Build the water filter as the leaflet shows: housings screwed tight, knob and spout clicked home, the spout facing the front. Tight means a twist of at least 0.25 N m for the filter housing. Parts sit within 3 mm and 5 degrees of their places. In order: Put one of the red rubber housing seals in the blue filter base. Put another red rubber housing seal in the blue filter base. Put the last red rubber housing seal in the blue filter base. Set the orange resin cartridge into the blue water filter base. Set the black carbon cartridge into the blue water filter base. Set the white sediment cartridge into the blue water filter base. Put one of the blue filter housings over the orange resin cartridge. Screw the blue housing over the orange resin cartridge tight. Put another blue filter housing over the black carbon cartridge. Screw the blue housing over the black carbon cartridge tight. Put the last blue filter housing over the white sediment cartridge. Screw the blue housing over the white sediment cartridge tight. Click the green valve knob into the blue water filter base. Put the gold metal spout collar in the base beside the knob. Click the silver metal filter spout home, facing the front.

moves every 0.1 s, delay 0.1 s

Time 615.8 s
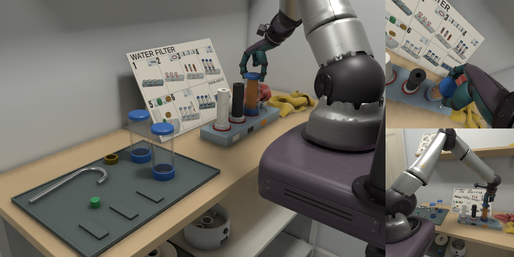C523 R553577545500600499433500574050t512514624i525578625m506579625r490543556l478542551e555476457

R500497499t501496500i500504500m500504500
R497490496500500500500t503489499i500511500m500511499r500498502l500499502
R491480491500498500500t504489500i499511500m500511500r500499504
R479476481500495500500t503495500i499504500m500504500r500497505l501498505
R465479469500492500500t502501500r500499506l501499503
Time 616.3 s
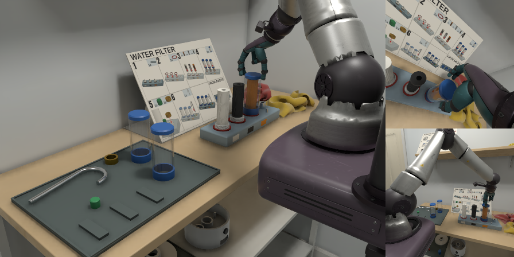C523 R551574544500600499434501575074t514502624i524590625m506591625r490541559l478541553e555474455

R452486460500490500500r500500504
R446494455500488500500t500502500m500499500r500501503l501499503
R443498453500487500500r500500502e491486469
R442501452500487500500r500500502e491488471
R442501452500487500500l500500502e492489472
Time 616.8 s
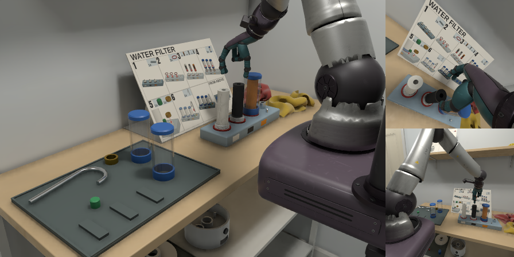C523 R533570529500600500424500565069t515505624i524588625m506589625r490540565l479539558e553468443

R443502452500487500500r500500501e494490475
R443502452500487500500e495492477
R443502452500487500500e495493479
R443502452500487501500e494495480
R443501453500487501500
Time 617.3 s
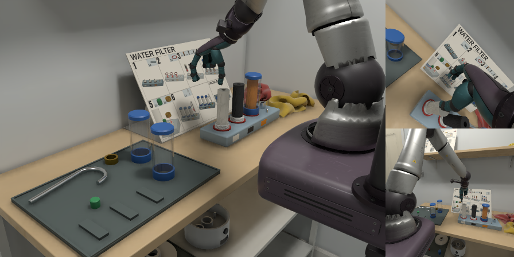C523 R511570510501600500414500551069t515505624i524588625m506589625r490540566l479539560e550464433

R443502453500487501500
R443501453500487500500
R443502452500487500500
R443502452500487500500
R443502452500487500500
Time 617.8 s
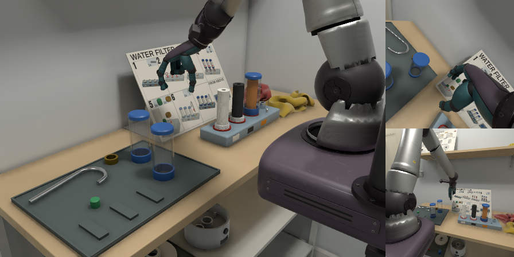C523 R488571492500600500406500535069t515505624i524588625m506589625r490540566l479539560e547463427

R444502454500487501500
R449504458500488501500
R458508464500490501500
R471509475500493500500
R484507486
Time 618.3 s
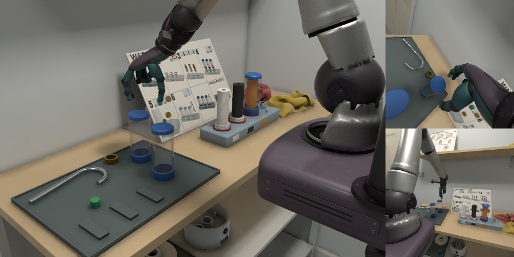C523 R468573475500600500402500520069t515505624i524588625m506589625r490540566l479539560e542464424

R494503494
hold
hold
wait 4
R502500501
hold
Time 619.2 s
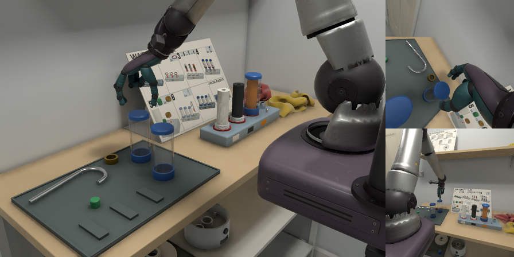C523 R465575473500600500402500517069t515505624i524588625m506589625r490540566l479539560e540465425

hold
hold
R502501500
R502510500
R502520501e491507511
R501527501e489509516
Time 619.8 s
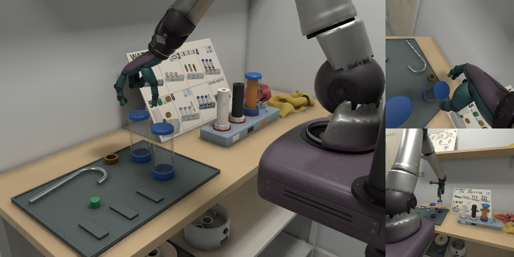C523 R466576473500600500402500517069t515505624i524588625m506589625r490540566l479539560e540465425

R501527501e489510517
R501520500500500501500e493507513
Re496504508
hold
hold
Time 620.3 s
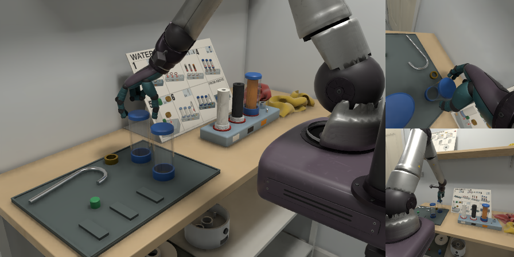C523 R466585473500600500402500517069t515505624i524588625m506589625r490540566l479539560e536468430

hold
hold
Rt500507500i500495500m500495500
hold
Ri500495500m500495500
Rt500505500i500495500m500495500
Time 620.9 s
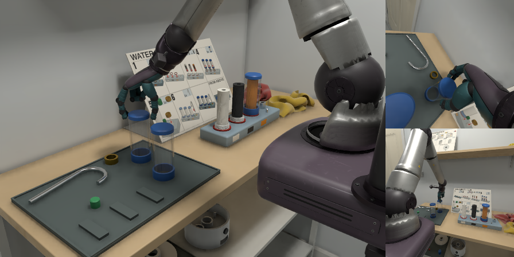C523 R466585473500600500402500517060t515510624i524585625m506585625r490540566l479539560e536468431

Rt500505500i500495500m500495500
Rt500499500i500499500m500495500
R503494501t500506500i500497500m500497500
R505486502t501521497i499491499m500492498r500500498l500500498
R511475507t503534493i499484498m500486496r500500497l501500497
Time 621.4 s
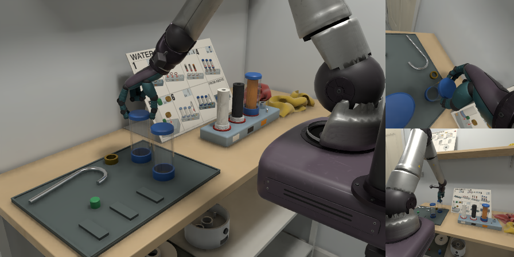C523 R466584474500600500402500517053t515512624i524581626m506580626r490540566l479539560e536468431

R520465514500499500500t503536491i498482497m499483495r500500497
R530458521500498500500t503536490i498480496m499481495r500500497l501501497
R538454527t503536490r500500497
R543453531500498500500r500500497l500500498
R545453532500498500500r500500497l500500498
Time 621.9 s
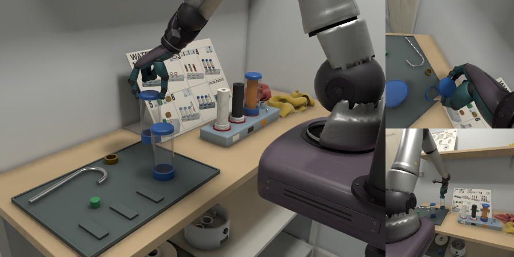C523 R474570480499600500401499516050t515515624i524580625m506579625r490540561l479540555e543464426

R547454533500497499500
R548455534r500501497l500501498
R549457535500498499500
R550460536500498500500
R552464537499497500500r500501499l500501499
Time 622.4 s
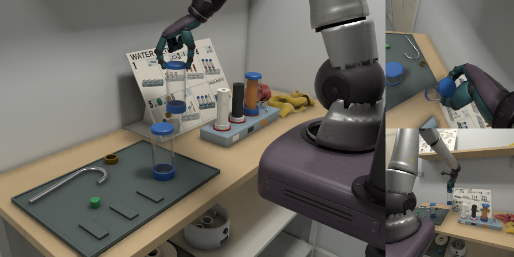C523 R492553494500600501401500513050t515515624i524580625m506579625r490541557l479541552e553460423

R554468538
R556473539499497500500
R557479540t502537490r499501499e501507521
R559484541500498500500e499509526
R559490542500498500500
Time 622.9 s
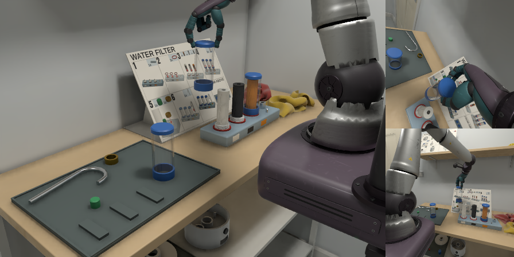C523 R512542509500600500400500509050t515515625i524580625m505579625r490542556l478542551e556461428

R558494541500497500500
R557497540
R552500536500498500500
R543504530
R530506520500499500500
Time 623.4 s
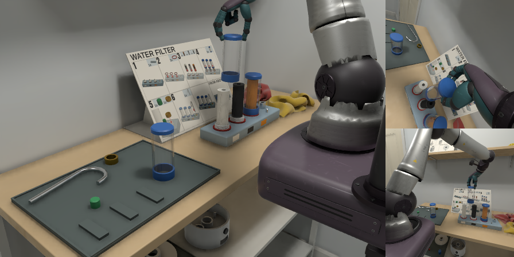C523 R534540525499600500400500506050t514515625i524580625m505579625r489542556l478542551e556466441

R517505511
R508502504
hold
hold
hold
hold
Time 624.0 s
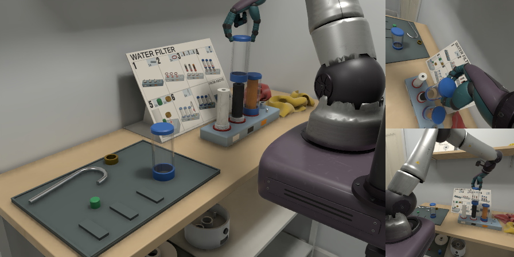C523 R539542529500600500400500506050t514515625i524580625m505579625r489542556l478542551e558469447

hold
R500499498
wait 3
R500510498501495500500
R501521497501491499500
R501534497500484499500
R501541498500480500500
